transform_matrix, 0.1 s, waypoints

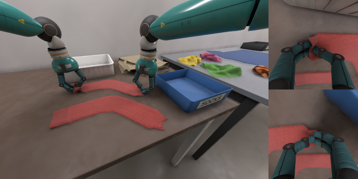R 539 19 16, 2 6 -100, -40 -92 -6, 0, tips 0 -4 138, 12 8 142, -12 8 142. L 517 340 14, 3 -4 -100, 55 -84 5, 0, tips 0 6 138, 12 -11 142, -12 -11 142. Base. Head 8 35. Camera 195 12 257, 81 11 -57, 14 -99 0
right matrix: 0.918 -0.396 0.020 0.539 -0.396 -0.916 0.056 0.019 -0.004 -0.059 -0.998 0.016; gripper: 0.000; thumb: 0.000 -0.004 0.138; index: 0.012 0.008 0.142; middle: -0.012 0.008 0.142
left matrix: 0.836 0.547 0.027 0.517 0.548 -0.836 -0.037 0.340 0.002 0.045 -0.999 0.014; gripper: 0.000; thumb: 0.000 0.006 0.138; index: 0.012 -0.011 0.142; middle: -0.012 -0.011 0.142
base: 0.000 0.000 0.000
head: 0.139 0.611

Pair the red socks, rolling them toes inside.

right matrix: 0.918 -0.396 0.015 0.541 -0.396 -0.917 0.052 0.021 -0.007 -0.054 -0.999 0.016; thumb: 0.000 -0.009 0.143; index: 0.012 0.010 0.145; middle: -0.012 0.010 0.145
left matrix: 0.838 0.545 0.020 0.518 0.545 -0.837 -0.033 0.338 -0.002 0.039 -0.999 0.014; thumb: 0.000 0.006 0.140; index: 0.012 -0.009 0.143; middle: -0.012 -0.009 0.143
head: 0.134 0.600
